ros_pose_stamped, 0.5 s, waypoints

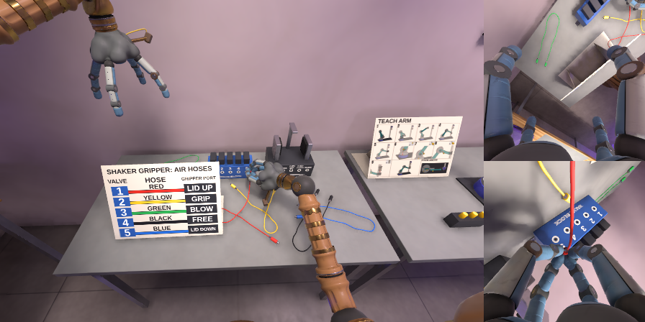R 763 -72 94, 70 58 -42, 36 23 91, 5, tips 0 -15 177, 14 8 177, -1 9 175, -9 -3 174. L 765 337 476, 0 0 -100, 0 -100 0, 195, tips 0 110 179, 110 0 179, 0 -110 179, -110 0 179. Base. Camera 119 -2 781, 72 -3 -70, -4 -100 0
right_pose: {position: {x: 0.7629, y: -0.0722, z: 0.0944}, orientation: {x: 0.377, y: 0.754, z: 0.494, w: 0.215}}
right_gripper: {position: 0.0052}
right_thumb: {thumb_x: 0.0000, thumb_y: -0.0154, thumb_z: 0.1774}
right_index: {index_x: 0.0143, index_y: 0.0082, index_z: 0.1769}
right_middle: {middle_x: -0.0007, middle_y: 0.0094, middle_z: 0.1747}
right_ring: {ring_x: -0.0094, ring_y: -0.0027, ring_z: 0.1743}
left_pose: {position: {x: 0.7654, y: 0.3365, z: 0.4763}, orientation: {x: 1.000, y: 0.000, z: -0.001, w: 0.000}}
left_gripper: {position: 0.1954}
left_thumb: {thumb_x: 0.0000, thumb_y: 0.1098, thumb_z: 0.1788}
left_index: {index_x: 0.1098, index_y: 0.0000, index_z: 0.1788}
left_middle: {middle_x: 0.0000, middle_y: -0.1099, middle_z: 0.1788}
left_ring: {ring_x: -0.1098, ring_y: 0.0000, ring_z: 0.1788}
base: {forward: 0.0000, left: 0.0000, turn_left: 0.000}

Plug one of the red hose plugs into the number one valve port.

right_pose: {position: {x: 0.7579, y: -0.0258, z: 0.0789}, orientation: {x: 0.383, y: 0.756, z: 0.479, w: 0.229}}
right_gripper: {position: 0.0000}
right_thumb: {thumb_x: 0.0000, thumb_y: -0.0047, thumb_z: 0.1713}
right_index: {index_x: -0.0007, index_y: -0.0007, index_z: 0.1679}
right_middle: {middle_x: 0.0003, middle_y: -0.0005, middle_z: 0.1686}
right_ring: {ring_x: 0.0003, ring_y: -0.0005, ring_z: 0.1685}
left_pose: {position: {x: 0.7654, y: 0.3365, z: 0.4762}, orientation: {x: 1.000, y: 0.000, z: -0.001, w: 0.000}}
base: {forward: -0.0001, left: 0.0000, turn_left: 0.000}
